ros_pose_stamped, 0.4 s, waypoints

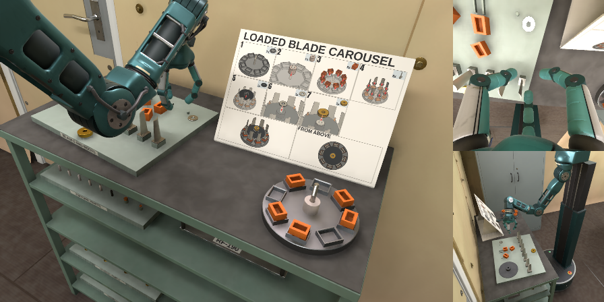R 519 -64 126, -1 0 -100, -56 -83 1, 46, tips 0 -32 153, 27 15 152, -27 16 153. Base. Camera -165 -396 523, 77 22 -59, 30 -95 4
pose: {position: {x: 0.5191, y: -0.0636, z: 0.1258}, orientation: {x: 0.956, y: -0.293, z: -0.003, w: 0.003}}
gripper: {position: 0.0460}
thumb: {thumb_x: 0.0000, thumb_y: -0.0315, thumb_z: 0.1529}
index: {index_x: 0.0266, index_y: 0.0154, index_z: 0.1520}
middle: {middle_x: -0.0274, middle_y: 0.0158, middle_z: 0.1526}
base: {forward: 0.0000, left: 0.0000, turn_left: 0.000}

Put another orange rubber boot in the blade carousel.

pose: {position: {x: 0.5644, y: 0.0540, z: 0.0751}, orientation: {x: 0.986, y: -0.164, z: 0.000, w: -0.001}}
gripper: {position: 0.0464}
index: {index_x: 0.0274, index_y: 0.0153, index_z: 0.1520}
middle: {middle_x: -0.0279, middle_y: 0.0162, middle_z: 0.1526}
